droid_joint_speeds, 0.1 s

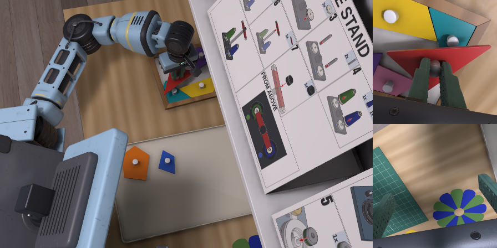R joints 170 32 -85 88 -54 115 -114, 461 -166 286, 0 0 -100, 0 100 0, 110. L joints 147 74 -89 92 96 -107 133, 508 496 76, 0 0 -100, -91 -40 0, 14. Torso joints 198. Base. Camera 453 -277 1399, 6 41 -91, 100 -1 6

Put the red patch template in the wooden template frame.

[0.00, 0.00, 0.00, 0.00, 0.00, 0.00, -0.01, 0.00, -0.02, 0.29, 0.07, -0.14, -0.14, -0.15, 0.69, 1.00, 0.000, 0.000, 0.000, 0.00]
